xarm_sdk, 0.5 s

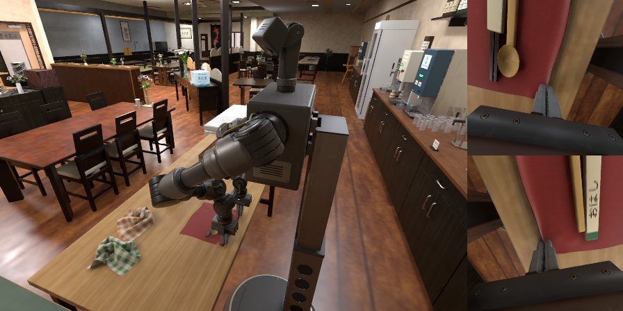R 235 -113 13, 0 0 -100, 100 -3 0, 3. L 239 90 13, 0 0 -100, -100 3 0, 2. Base. Camera -57 804 841, 30 -84 -45, -94 -34 0
right.set_servo_cartesian([235.2, -113.2, 13.1, 180.0, 0.2, 88.3])
right.set_gripper_position(24)
left.set_servo_cartesian([238.8, 89.7, 13.1, 180.0, 0.1, -91.8])
left.set_gripper_position(17)
base.move(0.0, 0.0, 0.0)

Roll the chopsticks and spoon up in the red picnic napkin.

right.set_servo_cartesian([239.8, -113.4, 19.9, 179.9, 0.2, 88.3])
right.set_gripper_position(41)
left.set_servo_cartesian([242.3, 90.0, 20.0, 180.0, 0.1, -91.8])
left.set_gripper_position(0)
base.move(0.1, 0.0, 0.0)
